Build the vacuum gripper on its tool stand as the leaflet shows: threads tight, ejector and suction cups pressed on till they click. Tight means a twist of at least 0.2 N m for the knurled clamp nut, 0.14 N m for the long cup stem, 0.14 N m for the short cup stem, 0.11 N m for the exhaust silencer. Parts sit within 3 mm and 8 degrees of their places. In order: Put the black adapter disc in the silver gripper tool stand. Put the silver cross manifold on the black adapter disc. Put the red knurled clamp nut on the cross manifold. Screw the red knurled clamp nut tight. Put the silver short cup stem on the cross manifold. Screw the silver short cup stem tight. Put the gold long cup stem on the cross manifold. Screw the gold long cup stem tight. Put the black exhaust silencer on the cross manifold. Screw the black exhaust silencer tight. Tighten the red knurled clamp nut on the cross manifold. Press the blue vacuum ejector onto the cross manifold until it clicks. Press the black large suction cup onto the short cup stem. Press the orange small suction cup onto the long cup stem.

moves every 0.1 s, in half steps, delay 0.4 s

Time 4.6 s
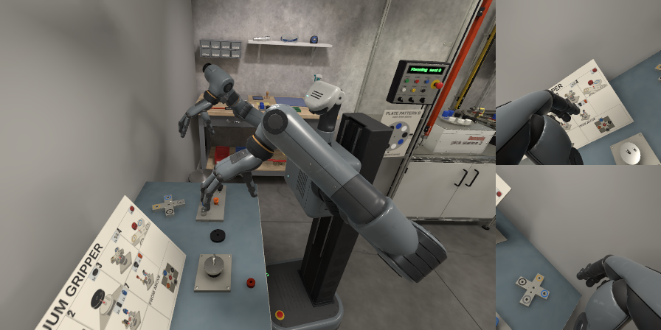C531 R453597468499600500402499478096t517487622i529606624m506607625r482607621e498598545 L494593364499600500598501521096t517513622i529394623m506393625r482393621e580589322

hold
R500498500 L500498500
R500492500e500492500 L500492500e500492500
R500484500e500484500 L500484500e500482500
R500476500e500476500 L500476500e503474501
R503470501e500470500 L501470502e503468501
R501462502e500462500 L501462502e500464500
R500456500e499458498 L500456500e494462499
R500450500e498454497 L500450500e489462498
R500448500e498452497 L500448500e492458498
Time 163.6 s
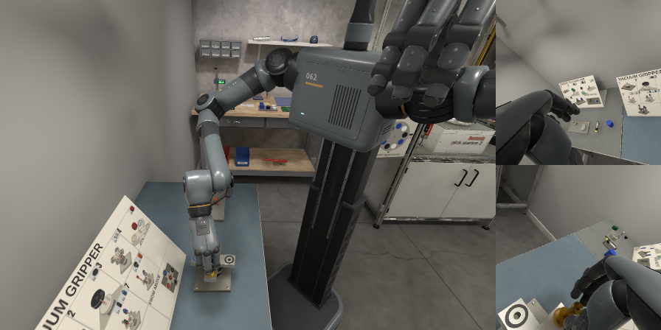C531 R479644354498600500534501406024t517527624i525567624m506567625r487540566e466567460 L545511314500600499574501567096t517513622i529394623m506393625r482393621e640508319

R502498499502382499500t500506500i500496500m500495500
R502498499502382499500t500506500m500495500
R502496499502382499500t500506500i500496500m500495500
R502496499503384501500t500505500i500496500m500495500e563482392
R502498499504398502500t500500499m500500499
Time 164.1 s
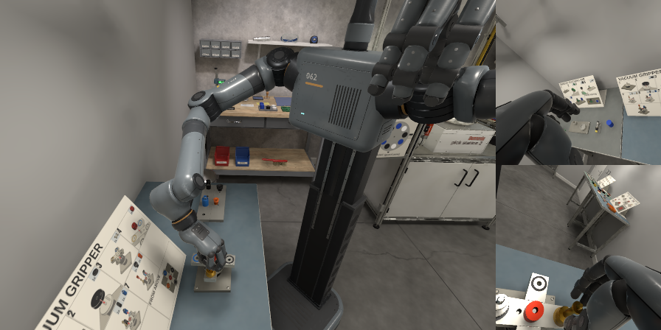C531 R479644354499600499594501466023t517527624i525567624m506566625r487540566e467563440 L545511314500600499574501567096t517513622i529394623m506393625r482393621e640508319

R502496499503424501500t500500499i500496500m500501499
R503496501501484502500t500504499i500501500m500499500
R501498502501544502500t500510498i500499499m500495499r500500499
R501500502500586500500t501515496i500496498m500493498r500500497e454506557
R502500503500608500500
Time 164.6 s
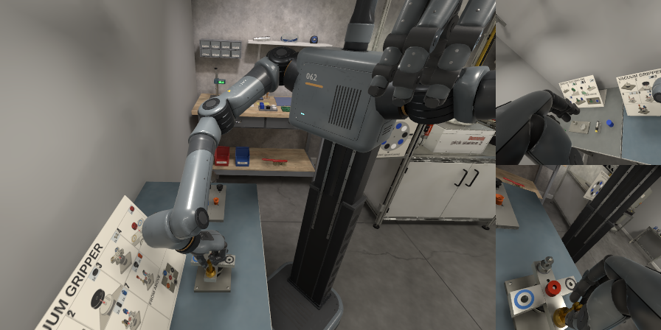C531 R479644354500600498577501564012t517532624i525561624m506560625r487540566e481561413 L545512313500600499574501567096t517513622i529394623m506393625r482393621e640508319

R502500503499616498500t503515496i500494499m500495498r500500497
R504500502499620498500t503516495i499494498r500500497e447510616
R504500502499620498500i499493498m500494497r500500497
R503500501499616498500t503516495r500500497
R503500501499604498500r500500497
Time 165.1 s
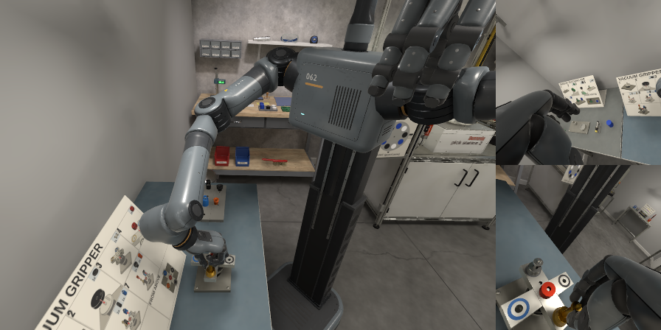C531 R479644353499600499596501528010t516534624i525561624m506559624r487540564e475562422 L545512313500600500574501567096t517513622i529394623m506393625r482393621e640508319

R504500499497592499500e493508577
R503500498497584499500t504515495r500501498e511530567
R503498498497584499500
R504498495497584499500
R504498495497590499500m500494498r500501499
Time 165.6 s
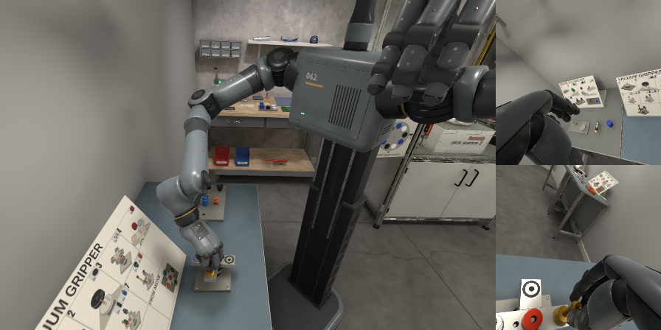C531 R479644354499600501571502430009t516534624i525561624m506559624r487540560e465563450 L545511314500600499574501567096t517513622i529394623m506393625r482393621e640508319

R504498495498604501500
R501500494499614503500
R501498494498620504500
R498498494499620503500
R497498495499620503500e589550424
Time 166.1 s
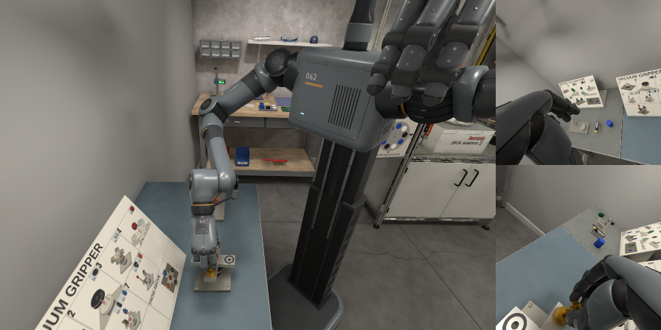C531 R479644354500600501500501400009t517534624i525561624m506558624r487541558e473577465 L545511314500600499574501567096t517513622i529394623m506393625r482393621e640508319

R497498495499610503500t502510498i500496499m500498499
R497498495499594503500t500501500i500501500m500500499
R498498497501570502500t501500500m500501500
R499498498501534502500t501500499i500503500m500502500
R499498498501510502500t501499499i500503500m500502500
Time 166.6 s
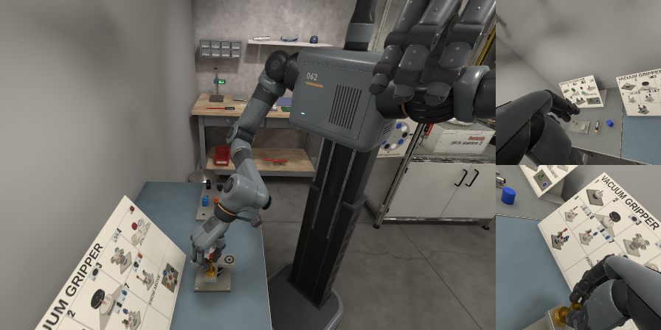C531 R479644354501600500412501453009t517533624i525560624m506557624r487542557e498598456 L546511314500600499574501567096t517513622i529394623m506393625r482393621e640508319

Rt500499499i500504500m500503500
Rt500495499i500505500m500507500r500499503
Ri500503500r500499505
R500500500500496500500r500498506
R500502500500472500500t500499500r500499506
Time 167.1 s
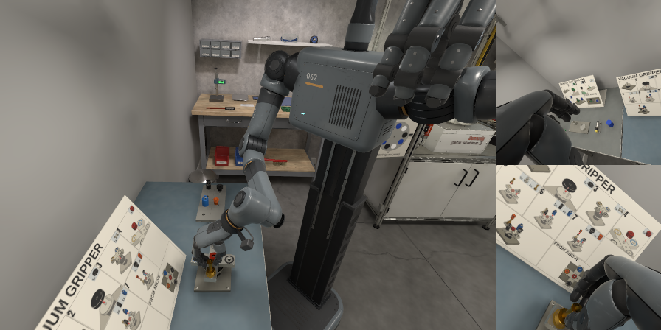C531 R479644354500600500400500502015t517530624i525562624m506560624r487542557e509600444 L545511313500600499574501567096t517513622i529394623m506393625r482393621e640508319

R500502500501440502500t500501500e458494552
R501500502500412500500r500500503
R499498503500392500500e422472585
R501500502499384498500
R501500502499380498500
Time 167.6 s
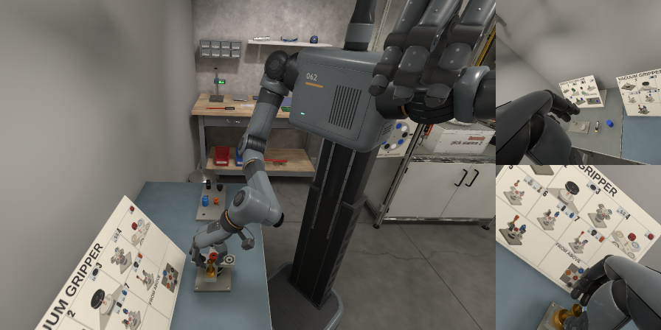C531 R479644353500600500400500494025t517526623i525566624m506567624r487540563e507600446 L545511313500600500574501567096t517513622i529394623m506393625r482393621e640508319

R503498501499380498500e401420539
R503498501499382498500
R498498501499396498500
R496496501499410498500
R497498502501416497500
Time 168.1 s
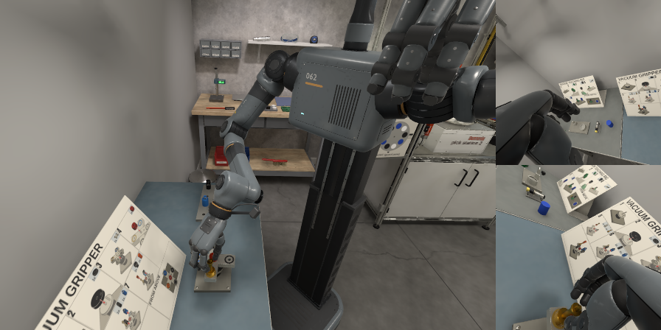C531 R479644354499600501448500414024t517527623i525566624m506567624r487540566e487591464 L545511314500600499574501567096t517513622i529394623m506393625r482393621e640508319

R497498502501418497500e466440441
R500496500501418497500
R503496498501414497500
R502496499502400499500
R502498499502388499500t500503500i500497500m500497500
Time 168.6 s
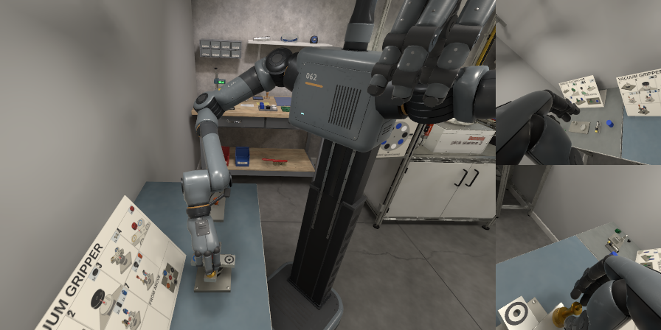C531 R479644354498600500539501408024t517527623i525566624m506567624r487540566e466566459 L545511314500600499574501567096t517513622i529394623m506393625r482393621e640508319

R502498499501382497500t500504500i500496500m500496500
R502498499502380499500
R502498499503380501500t500503500i500496500m500496500e562480380
R502496499503386501500t500503500i500496500m500496500
R500496500503402501500i500496500m500496500
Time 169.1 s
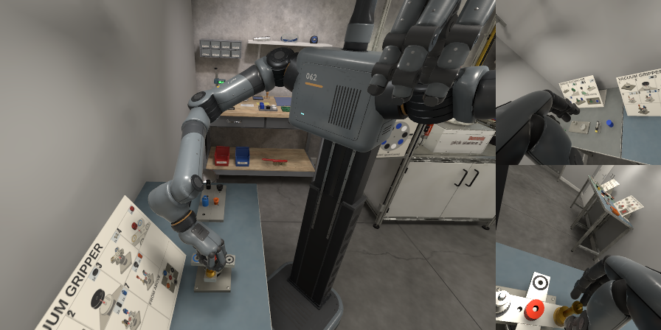C531 R479644354499600499595501470023t517527623i525566624m506566624r487540566e467563439 L545511314500600499574501567096t517513622i529394623m506393625r482393621e640508319

R501498502501434502500t500501500i500501500m500496500
R501498502501496502500t500499500i500499500m500501500
R501500502500556500500t500506498i500497499m500499499r500500499
R499500503500594500500t501512497i499494498m500497498r500500497e447506561
R499500503500610500500t502514496i499493498m500494498
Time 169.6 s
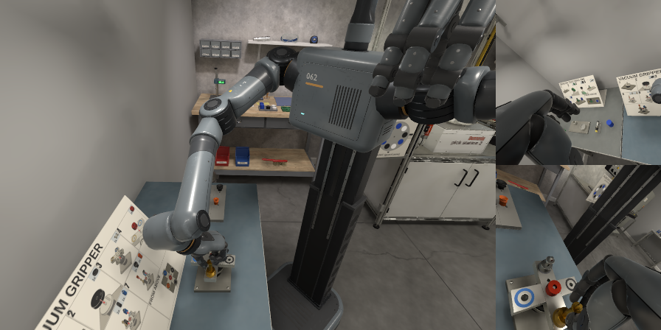C531 R479644353501600499575500567013t517531623i525561625m506560624r487540566e482560412 L545512313500600499574501567096t517513622i529394623m506393625r482393621e640508319

R501500502499616498500r500500497
R501498502499618498500i499492498r500500497e448512618
R501498502499618498500m500495498r500500497
R501500502499614498500r500500497
R500500500499602498500r500500497e480492585
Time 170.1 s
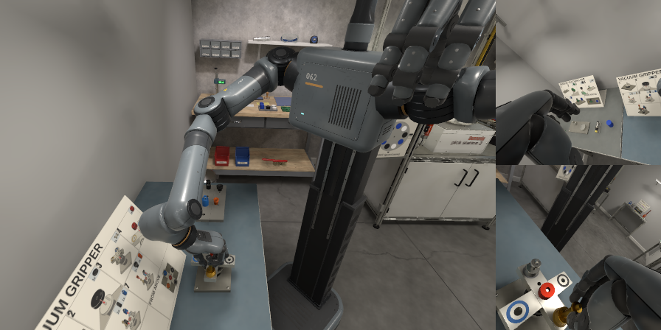C531 R479644353499600499597501524010t516533623i525560624m506559624r487540564e474562423 L545511313500600500574501567096t517513622i529394623m506393625r482393621e640508319

R502500499497588499500e494506571
R502500499497582499500e512534566
R502498499497582499500m500496498r500501499
R503498498497584499500
R502500496498590501500
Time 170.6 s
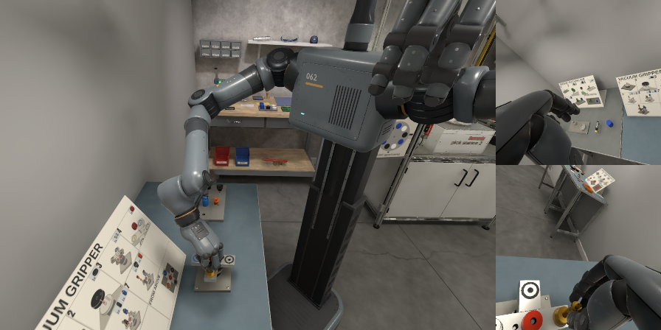C531 R479644354499600501569501428009t516533623i525560625m506558624r487540559e464563450 L545511314500600500574501567096t517513622i529394623m506393625r482393621e640508319

R502500496498604501500r500501499
R501498497499616503500
R499498496499620503500
R499498496499620503500t503513496r500501499
R498498497499620503500e590548422
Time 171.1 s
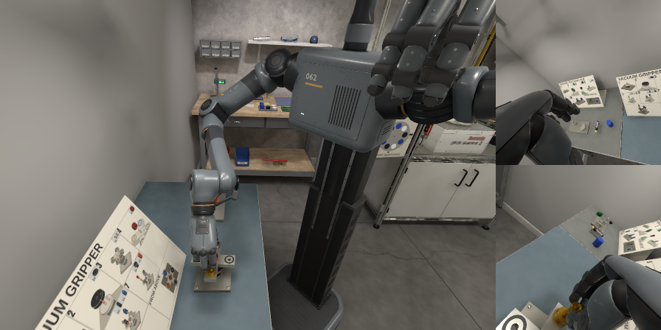C531 R479644354500600501498501400009t516533623i525559625m506557623r487541558e473577465 L545511314500600500574501567096t517513622i529394623m506393625r482393621e640508319

R498498497499610503500t502507499i500497499m500498500
R498498497502592503500t500501500i500501500m500500501r500499501
R498498497502564503500t500499500m500501500
R499498498501530502500t501499499i500502500m500502499
Rt501499499i500503500m500502499
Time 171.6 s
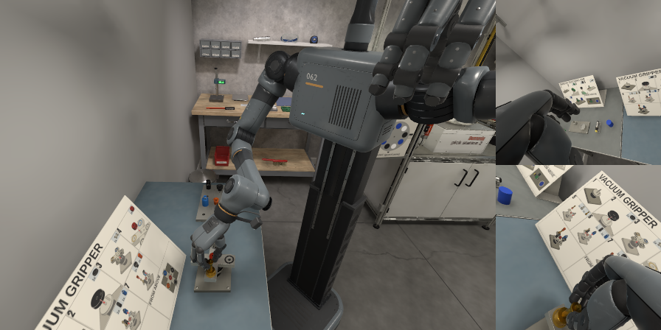C531 R479644354501600500411501455010t516532623i525559625m506557623r486542556e499598456 L545511314500600499574501567096t517513622i529394623m506393625r482393621e640508319

Rt501498499i500504500m500503499
Rt501496500i501506500m500506500r500499503
Rm500506501r500499505
R502500499500484500500t500498501r500499506
R502500499500454500500t500501501m500502501r500500506e467496541
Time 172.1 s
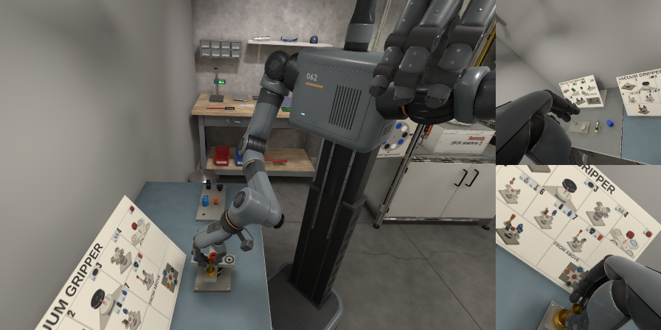C531 R479644354500600500400500502015t516529623i525561625m506560623r487541557e508600444 L545511313500600500574501567096t517513622i529394623m506393625r482393621e640508319

R500500500500422500500
R498500501500398500500r500500503
R499500503500386500500e417464581
R502500503499382498500
R503498501499382498500
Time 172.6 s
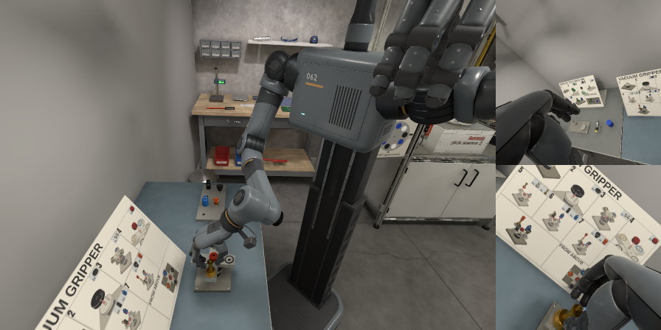C531 R479644353500600500401500486024t517525624i525567625m506566624r487540564e505599447 L545512313500600500574501567096t517513622i529394623m506393625r482393621e640508319

R502498499499382498500e399408521
R500498500499390498500
R498496501499406498500
R498498501499416498500
R497498502501420497500
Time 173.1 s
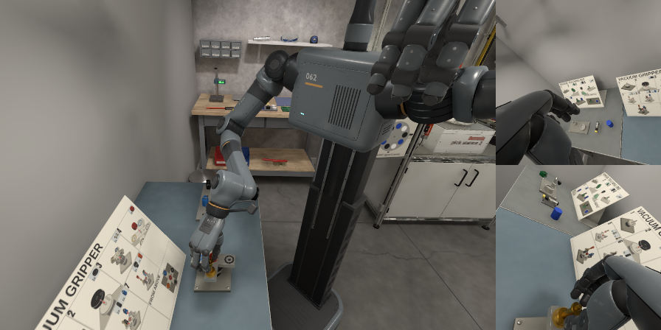C531 R479644354499600501460500408023t517527624i525567625m506566624r487540567e484589465 L545511314500600499574501567096t517513622i529394623m506393625r482393621e640508319

R497498502501420497500e479456442
R499496498501418497500
R503496498501408497500
R502496499502392499500t500502500i500499500m500499500
R502498499502382499500t500506500i500495500m500495500
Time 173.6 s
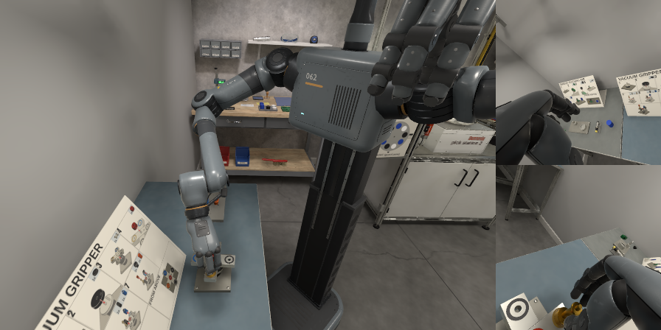C531 R479644354498600500545501411023t517527624i525567625m506566624r487540567e465565457 L545511314500600499574501567096t517513622i529394623m506393625r482393621e640508319

R502498499502380499500
R503496498502382499500t500506500i500495500m500495500
R502496499502382499500t500505500i500495500m500495500e567480387
R503498501503392501500t500501500i500497500m500495500
R500496500501412502500t500504499i500499500m500499500
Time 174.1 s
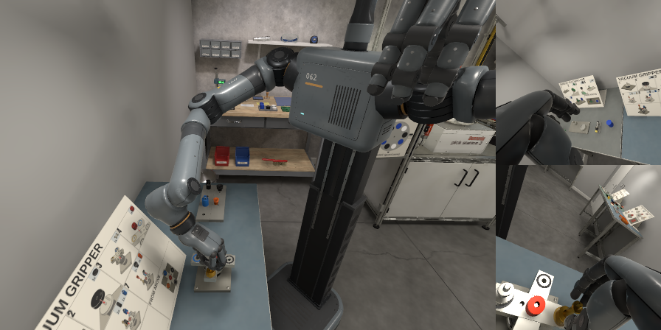C531 R479644354499600499598501481020t517529624i525565625m506565624r487540567e469563435 L545511314500600499574501567096t517513622i529394623m506393625r482393621e640508319

R501498502501464502500t501509497i500497499m500498499r500500499
R501498502501528502500t501515495i500494498m500497498r500500497
R499500503500578500500t501517494i499492497m500495497e457504548
R501500502500606500500i499492497m500494497r500500497
R504498502500616500500r500500497
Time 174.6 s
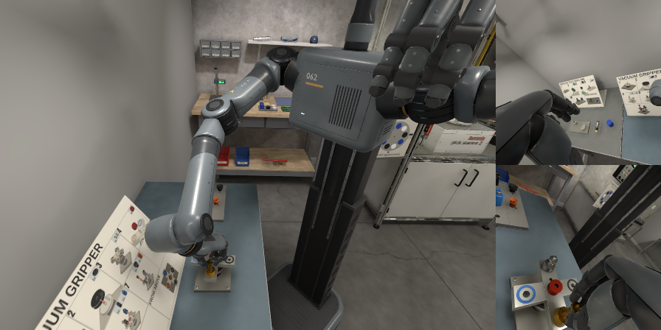C531 R479644353501600499570500572012t517532624i525561625m506559625r487540567e483560411 L545512313500600499574501567096t517513622i529394623m506393625r482393621e640508319

R504498502499618498500i499491497r500500497e440512616
R503498501499618498500t504515496r500500497
R504498499499620498500
R503498498499610498500r500501497
R502498499496594498500
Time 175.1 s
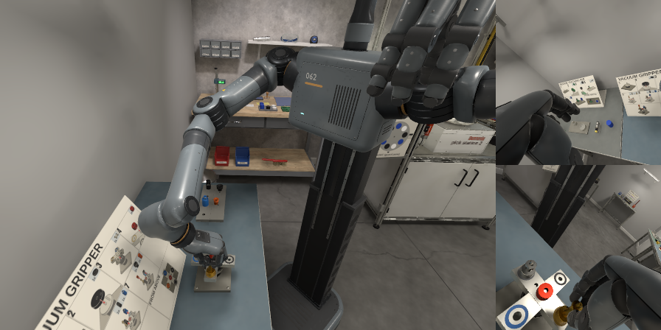C531 R479644353499600499599501513009t515535623i525561625m506559624r487540563e473562426 L545511313500600500574501567096t517513622i529394623m506393625r482393621e640508319

R503498498496584498500e502518568
R503498498497580499500t503516495m500495498r500501498
R504498495497580499500e536562555
R504498495497582499500
R503498493497596499500
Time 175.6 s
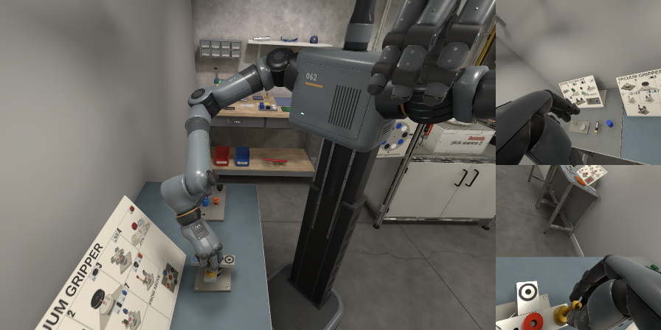C531 R479644354499600501563501423009t516534624i525561625m506558624r487541558e464563452 L545511314500600499574501567096t517513622i529394623m506393625r482393621e640508319

R501498494498610501500
R500498493499618503500
R498498494499620503500e598576457
R498498494499618503500
R496498493499616503500t504514496i499494498m500497499r500501500
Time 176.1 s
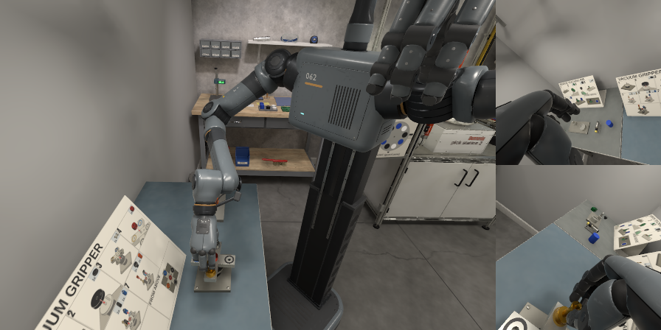C531 R479644354500600501490501400009t516534624i525560625m506558624r487542556e475580465 L545511314500600499574501567096t517513622i529394623m506393625r482393621e640508319

R497498495501604502500t501505499i500498500m500499500e570522413
R497498495501586502500t500501500i500501500m500501500r500499500
R498498497501550502500t500499500i500502500m500501500r500499500
Rt501500500i500503500m500502500
Rt501499499i500504500m500502499
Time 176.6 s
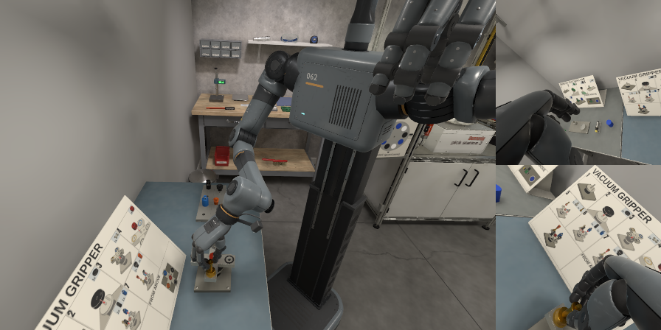C531 R479645354500600500408500462009t515533624i525559624m506558624r486542556e501599454 L545511314500600499574501567096t517513622i529394623m506393625r482393621e640508319

Rt501496499i501505500m500505499r500500501
Rt502495499i500505500m500507500r500499505
R500500500i500503500m500505501r500500506
Rt501499500r500500506
R500500500500486500500r500499505
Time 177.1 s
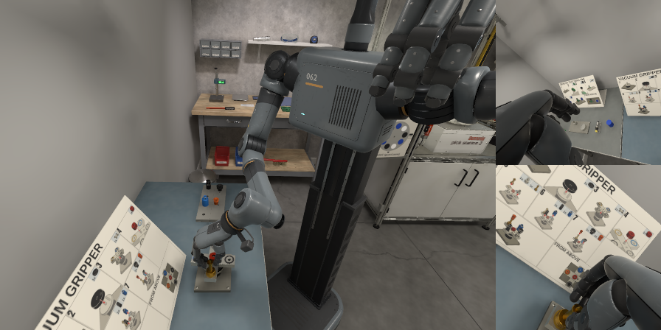C531 R479644353500600500400500501015t515530625i525562625m506561624r487542556e508600444 L545511313500600500574501567096t517513622i529394623m506393625r482393621e640508319

R500500500500458500500r500499504
R499500503500426500500t500501500r500499503e451492564
R499500503500402500500
R502500503500386500500e418464583
R501498502499382498500
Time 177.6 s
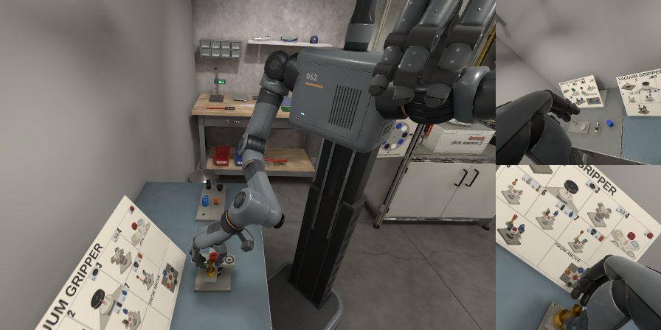C531 R479644353500600500400500497025t517526624i525567624m506567625r487541564e507600444 L545511313500600500574501567096t517513622i529394623m506393625r482393621e640508319

R500498500499382498500
R502498499499382498500e398410524
R500498500499388498500
R497496502499404498500
R497496502498416497500
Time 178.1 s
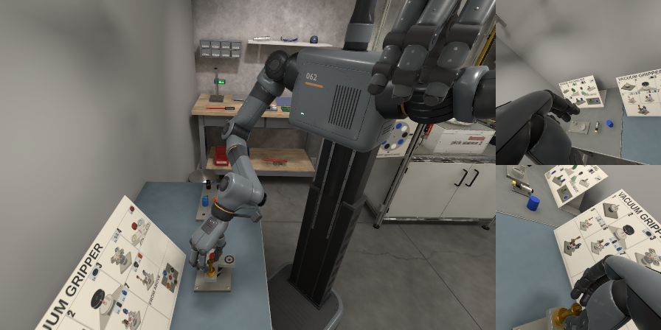C531 R479644354499600501439500421024t517526624i525567624m506567625r487540566e489593463 L545511314500600499574501567096t517513622i529394623m506393625r482393621e640508319

R498498501501420497500e456426445
R497498499502420499500
R501496497501418497500
R502496499501408497500
R502496499502394499500t500501500m500499500
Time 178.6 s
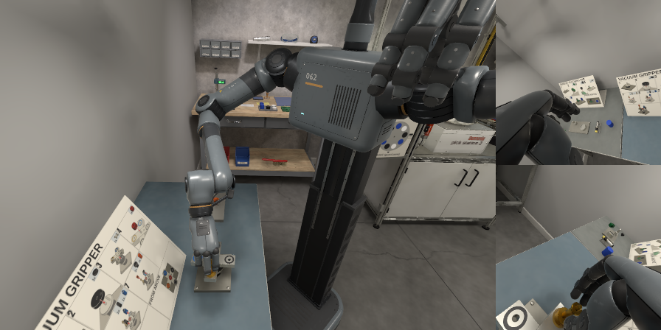C531 R479644354498600499530500405024t517526624i525567624m506567625r487540566e467568461 L545511313500600499574501567096t517513622i529394623m506393625r482393621e640508319

R502498499502384499500t500506500i500496500m500495500
R502498499502382499500m500495500
R503496498502380499500t500505500i500496500m500495500
R502496499503382501500t500505500i500496500m500495500
R503496501503392501500t500505500i500496500m500495500e563482406
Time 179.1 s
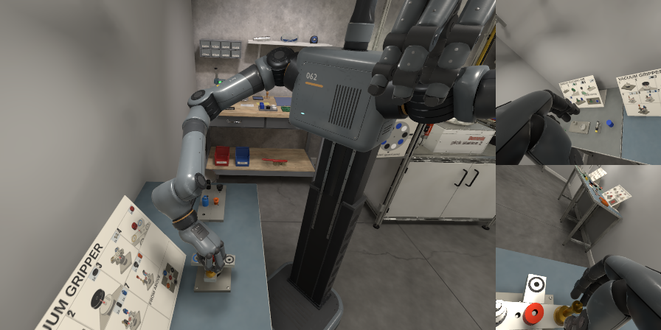C531 R479644354499600499591501458024t517527624i525567624m506567625r487540566e466563442 L545511314500600499574501567096t517513622i529394623m506393625r482393621e640508319

R501498502503410501500t500500499i500495500m500499500
R500498500503458501500t500504499i500499500m500499499
R501498502501522502500t500509497i500497499m500497498r500500499
R501498502501574502500t501515496i500496498m500494497r500500497
R501500502500602500500t501513496m500495498e439510578
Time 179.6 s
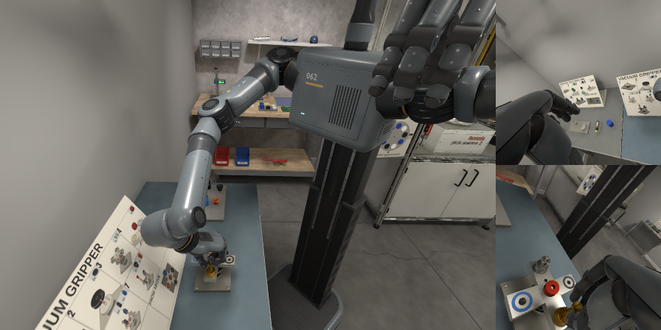C531 R479644353501600498581500559012t517532624i525561625m506560625r487540566e481561414 L545512313500600499574501567096t517513622i529394623m506393625r482393621e640508319

R501500502499614498500t502514496i500495498m500495498r500500497
R503498501499618498500t503514496i500494498m500494498r500500497
R503498501499618498500t503515495i499493497r500500497e451506618
R502498499500618500500m500493497r500500497
R502498499499610498500i499493498r500500497
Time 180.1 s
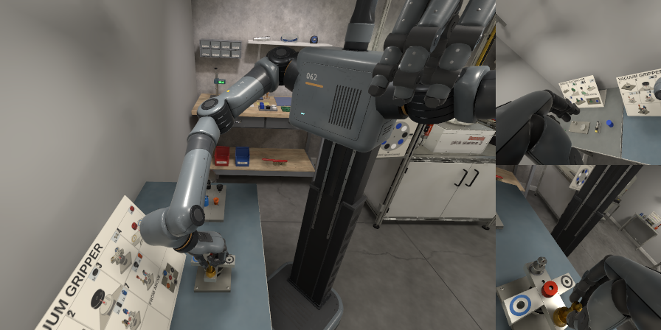C531 R479644353500600499593501536010t516534624i525561625m506559624r487540564e477562419 L545511313500600500574501567096t517513622i529394623m506393625r482393621e640508319

R502498499497594499500
R503498498497584499500e502518568
R502498496497580499500r500501498
R502498496497580499500e535560556
R504498495496582501500
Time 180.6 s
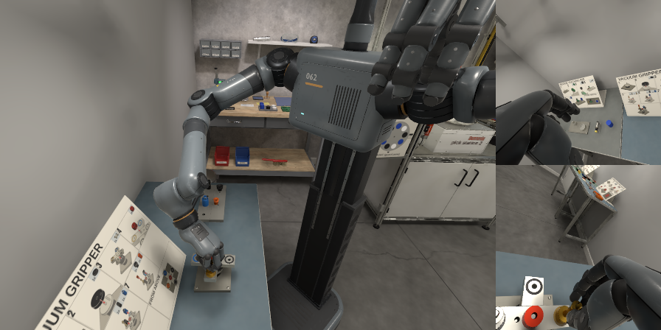C531 R479644354499600501576501435009t517534623i525561624m506559624r487540560e465563448 L545511314500600500574501567096t517513622i529394623m506393625r482393621e640508319

R503498493498594501500m500494498r500502499
R501498494499608503500
R498498494499616503500
R498498494499618503500e598578459
R497498495499620503500
